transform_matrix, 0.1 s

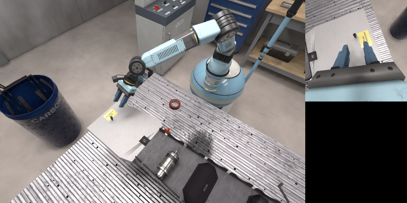R 1004 -243 106, 64 -9 -77, -15 -99 0, 40. Camera 1296 219 836, -46 -36 -81, -63 78 0
matrix: 0.757 -0.152 0.636 1.004 -0.118 -0.988 -0.095 -0.243 0.643 -0.004 -0.766 0.106; gripper: 0.040

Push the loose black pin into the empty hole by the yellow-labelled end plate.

matrix: 0.753 -0.151 0.641 1.033 -0.117 -0.989 -0.095 -0.246 0.648 -0.004 -0.762 0.087
